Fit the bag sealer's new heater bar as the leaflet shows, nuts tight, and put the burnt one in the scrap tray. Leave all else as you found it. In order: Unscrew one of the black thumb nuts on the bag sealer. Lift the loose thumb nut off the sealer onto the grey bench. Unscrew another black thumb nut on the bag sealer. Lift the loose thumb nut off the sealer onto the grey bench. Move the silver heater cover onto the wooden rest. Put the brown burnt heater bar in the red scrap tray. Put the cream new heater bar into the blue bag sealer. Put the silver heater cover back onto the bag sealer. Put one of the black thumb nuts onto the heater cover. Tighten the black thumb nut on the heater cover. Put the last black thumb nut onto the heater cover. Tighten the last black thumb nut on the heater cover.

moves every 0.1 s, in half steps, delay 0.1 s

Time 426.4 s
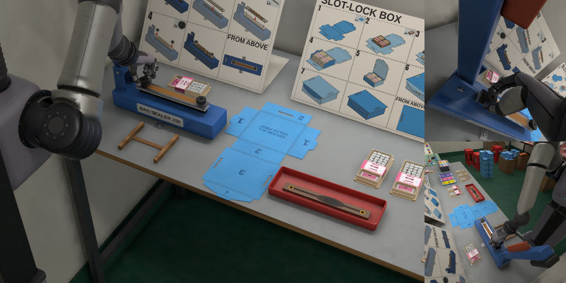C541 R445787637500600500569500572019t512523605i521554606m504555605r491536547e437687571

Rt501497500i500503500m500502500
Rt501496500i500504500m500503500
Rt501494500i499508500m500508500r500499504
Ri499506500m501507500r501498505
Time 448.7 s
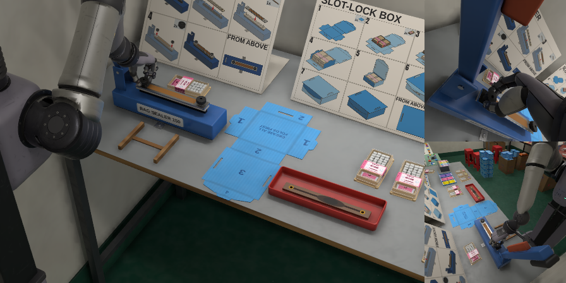C541 R445787637500600500569500573018t513524604i520554605m505554605r492536547e439687571

R498498499500500500500
hold
Rt502515495i498493498m500494497
Rt501504499i500498499m500498499
Rt500499500i500501500m500501500
Rt500498500i500502500m500502500
Rt500497500i500503500m500503500
Rt500496500i500504500m500505500
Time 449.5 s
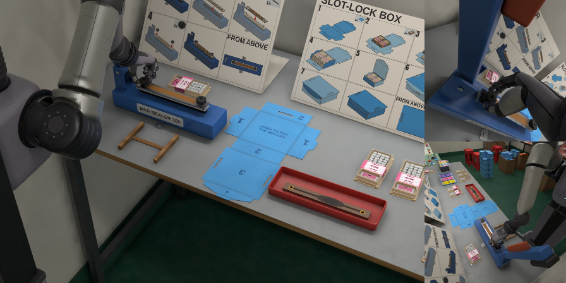C541 R445787637500600500569500572022t513521604i520557605m505556605r492536547e439687571

Rt500494500i500506500m500506500r500499504
Ri500504500r500498505
Rt500497500r500498506
Rr500499504
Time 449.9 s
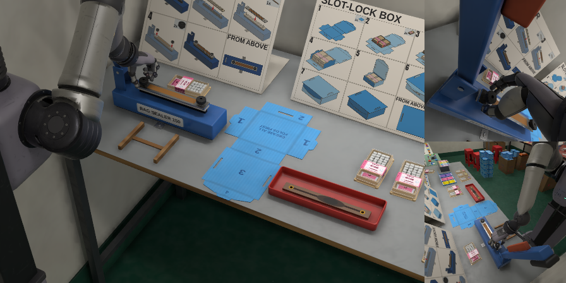C541 R445787637500600500569500572033t512516604i520562605m505562605r492534551e439687571

R498498499500496500500r500500503
R499498502500476500500
R500498500500454500500
R500498500500434500500r500500501
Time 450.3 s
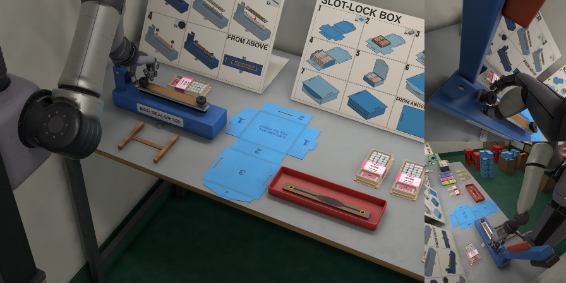C541 R445787637500600500564500577034t512515604i520562605m505563605r492534555e439687570

R499498497500420500500
R499500497500410500500
R500500496500404500500
R501498498500398500500
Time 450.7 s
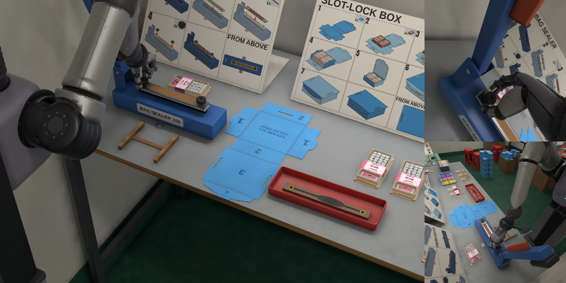C541 R445787637500600500524500597034t512515604i520562605m505563605r492534556e446686567

R501496498500394500500
R501496498500390500500e543530494
R501496498500388500500
R501498498500386500500
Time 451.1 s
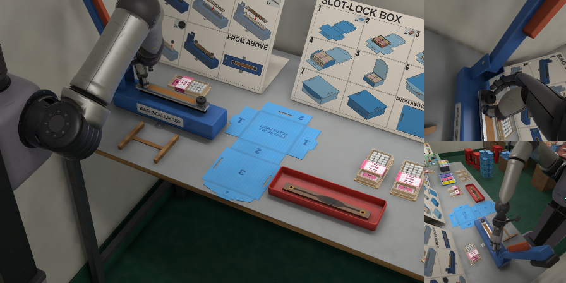C541 R445787637500600500464500593034t512515604i520562605m505563605r492534556e457689564

R498496499500386500500
R499498497498388499500
R499498497498390499500
R497498496497394501500
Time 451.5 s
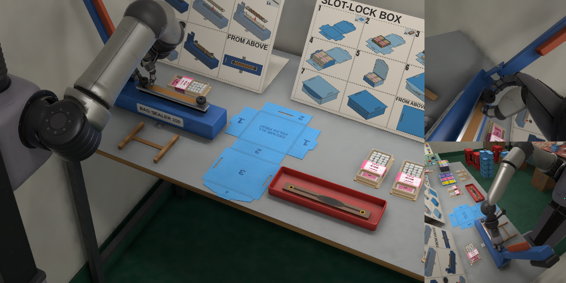C541 R445786637501600501414500552034t512515604i520562605m505563605r492534556e460698567

R497500496499398502500
R496500498499404502500
R496500500500412500500
R496500500498424499500
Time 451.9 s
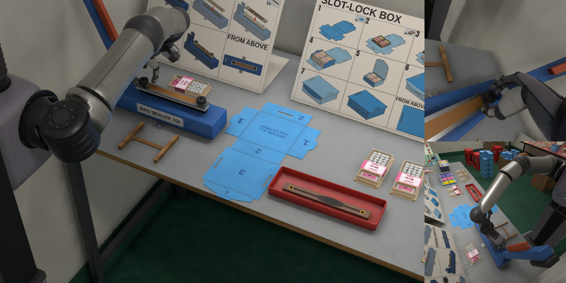C541 R445787637500600500400500496034t512515604i520562605m505563605r492534556e457711574

R496500500498436499500
R495500497500454500500
R496500498500474500500
R496498498
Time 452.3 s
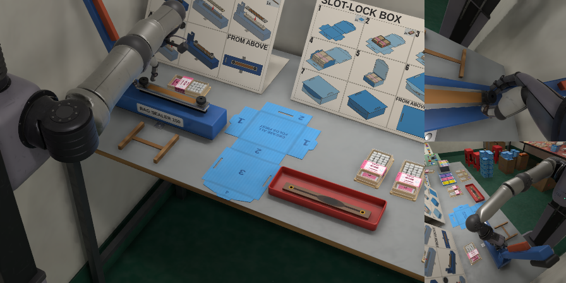C541 R445787637500600500408500461034t512515604i520562605m505563605r492534556e448727579

hold
hold
hold
Rt500505500i500496500m500495500
Rt500512500i500489500m500488500
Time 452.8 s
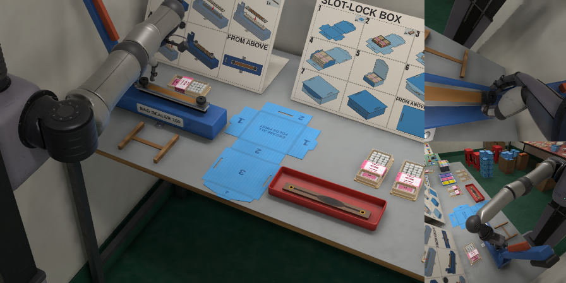C541 R445787637500600500409500459034t512515604i520562605m505563605r492534556e446732580

hold
Rt500504500i499498500m500499500
Rt501510497i499497499m500498498r500500498
Rt502519493i498493497m500494496
Rt502521493i499491497m500491496r500500497
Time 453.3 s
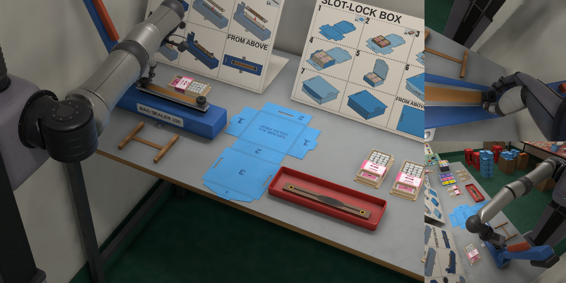C541 R445787637500600500409500459021t512522605i520556605m505556605r492534555e446732580

Rt501518494i499490497m500491497
R498496499500502500500r500500498
R498496499500516500500r500500498
R498496499500532500500r500500498
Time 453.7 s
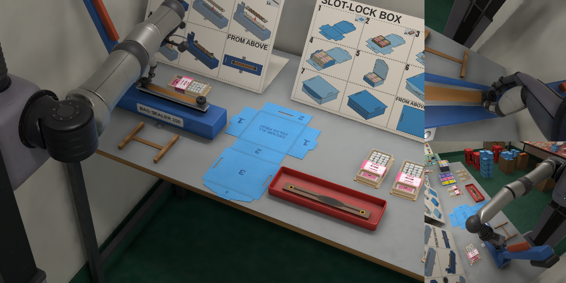C541 R445787637500600500409500459018t513524604i520555605m505555605r492534552e446732580

R497496496500548500500
R496498498500560500500r500500498
R498498499500566500500
R498498499500568500500e533424467
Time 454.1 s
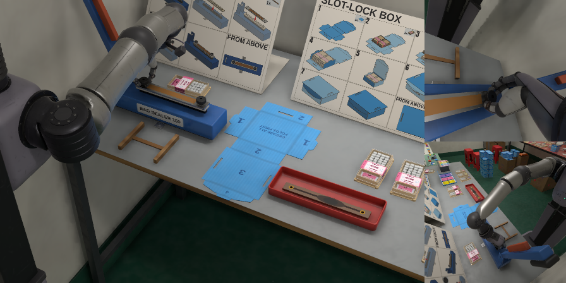C541 R445787637500600500402500481018t511524604i521555605m505555605r492534550e453719577

R498498499501564498500t503518494r500501498
R498498499501558498500
R498498499500540500500
hold
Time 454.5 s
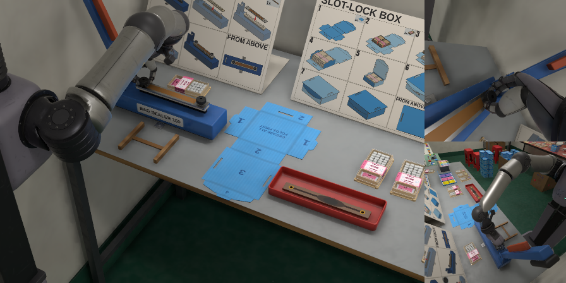C541 R445787637500600500402500518018t511524604i521554605m505555605r492535548e458708573

Rt504518494r500501499
hold
hold
R498498499501516498500
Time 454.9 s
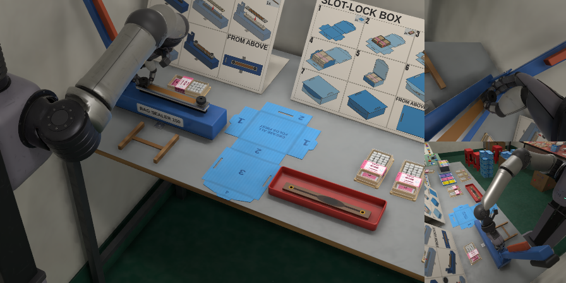C541 R445787637500600500404500527018t512524604i521555605m505555605r492536547e459705571

R498498499501534498500
R496498498501552498500
R496498498500562500500t503515496i498493498m499493497
R496498498500568500500
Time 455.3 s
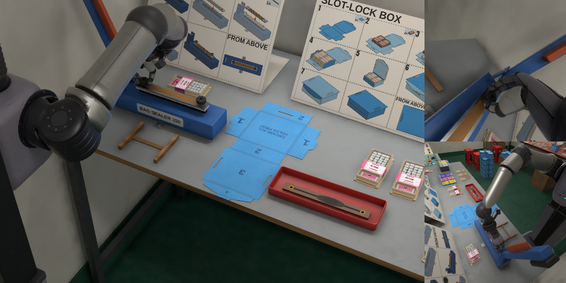C541 R445787637500600500411500545018t512524604i521555605m505555605r492536547e460700569

R497498501500568500500
R498498499500564500500
R498498499500556500500
R498498499500538500500
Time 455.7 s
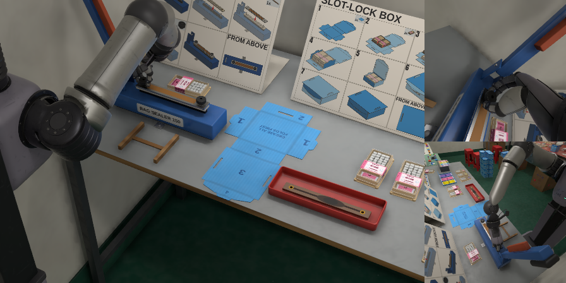C541 R445787637500600500431500572019t513523604i520555605m505554605r492536547e460696566

hold
hold
hold
hold
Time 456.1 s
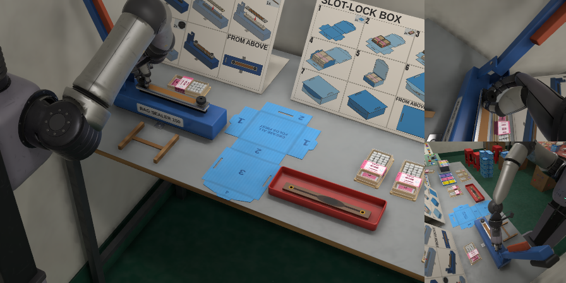C541 R445787637500600500444500583019t513523604i520555605m504554605r492536547e460693565

hold
hold
R496498500
hold
Rt502516495m500494498
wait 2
R497498501500516500500t502519494i499491498m500492498
R497498501500534500500t503521493i499490497m500491497
R497498501501552498500t503522492
R496498500501562498500
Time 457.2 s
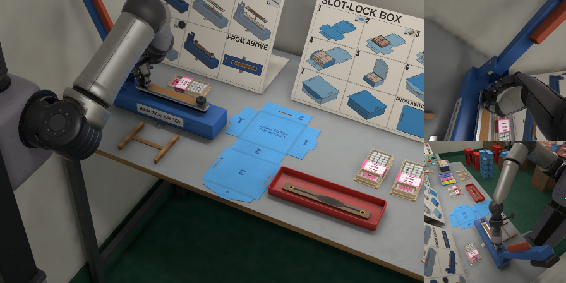C541 R445787637500600500449500586018t512523604i520554605m504554605r492536547e459692565

R496498500501568498500
R496498500500570500500
R497498501500566500500
R497498501500556500500e465486508
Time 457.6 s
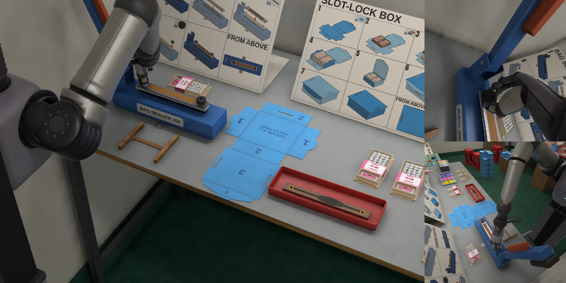C541 R445787637500600500484500599018t511524604i521554605m504554605r492536547e455689565

R497498501501538498500
hold
R497498501500508500500
hold
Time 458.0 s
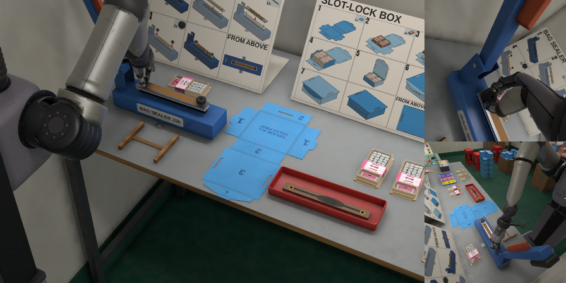C541 R445787637500600500509500600018t511524604i521554605m504554605r492536547e451687566

hold
hold
R497498501500522500500
R496498500500546500500
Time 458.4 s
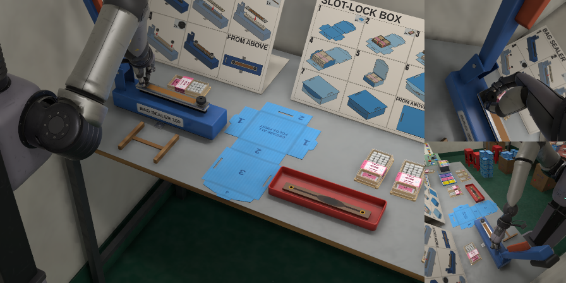C541 R445787637500600500510500599018t511524604i521554605m504554605r492536547e451687566

R496498503501570498500
R496498503501580498500t505522492m500491496e431496522
R496498503501582498500e456506519
R497498501500574500500
